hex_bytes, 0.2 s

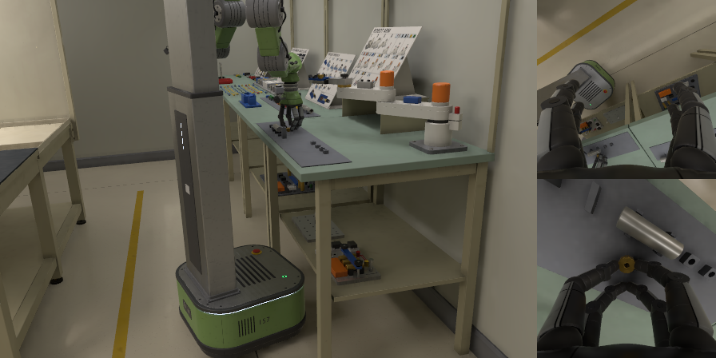R 80 395 1934, 0 100 0, -68 0 73, 18, tips 19 -16 146, 18 18 146, -18 5 147, -18 -6 146. L -391 204 2209, 0 100 0, 27 0 96, 126, tips 18 74 147, 18 -74 147, -18 -74 147, -18 74 147. Base. Camera 1196, -1 30 95, 100 4 0

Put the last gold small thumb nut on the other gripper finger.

800800800800800800F98800800800800800800800800800800800800800800800800800800000800800800800800800800800800800800800800800800
